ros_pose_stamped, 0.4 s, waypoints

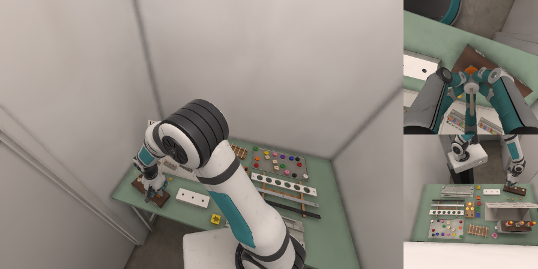R 420 340 101, 0 0 -100, 88 47 0, 20, tips 0 -18 146, 18 -6 147, 11 15 146, -10 14 147, -16 -5 146. Base. Camera 22 178 877, 69 -10 -72, -14 -99 0
pose: {position: {x: 0.4199, y: 0.3397, z: 0.1012}, orientation: {x: 0.513, y: 0.859, z: 0.000, w: 0.001}}
gripper: {position: 0.0200}
thumb: {thumb_x: 0.0000, thumb_y: -0.0175, thumb_z: 0.1461}
index: {index_x: 0.0178, index_y: -0.0060, index_z: 0.1466}
middle: {middle_x: 0.0113, middle_y: 0.0152, middle_z: 0.1465}
ring: {ring_x: -0.0101, ring_y: 0.0144, ring_z: 0.1466}
little: {little_x: -0.0163, little_y: -0.0051, little_z: 0.1463}
base: {forward: 0.0000, left: 0.0000, turn_left: 0.000}

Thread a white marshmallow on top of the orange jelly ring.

pose: {position: {x: 0.4190, y: 0.3394, z: 0.0825}, orientation: {x: 0.513, y: 0.859, z: 0.001, w: 0.002}}
gripper: {position: 0.0051}
thumb: {thumb_x: 0.0000, thumb_y: -0.0078, thumb_z: 0.1405}
index: {index_x: 0.0028, index_y: 0.0007, index_z: 0.1377}
middle: {middle_x: 0.0024, middle_y: 0.0022, middle_z: 0.1378}
ring: {ring_x: -0.0001, ring_y: 0.0009, ring_z: 0.1382}
little: {little_x: -0.0022, little_y: 0.0006, little_z: 0.1383}
base: {forward: 0.0001, left: -0.0001, turn_left: 0.000}
